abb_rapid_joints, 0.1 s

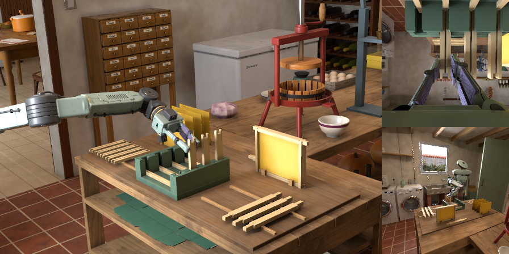R joints 50 107 -101 84 -137 89 -81, 905 -281 985, 43 -80 -42, 88 48 0, 23. Torso joints 616. Base. Camera 645 -1891 1583, 16 94 -31, 98 -18 -5
MoveAbsJ [49.9,106.7,-100.6,84.1,-136.9,89.0,-81.2], vmax, fine, tool0;
g_MoveTo 23.1;
Set_torso [615.6];
Set_base [0.0,0.0,0.0];

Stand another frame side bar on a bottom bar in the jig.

g_MoveTo 38.1;
Set_base [0.0,-0.2,0.0];
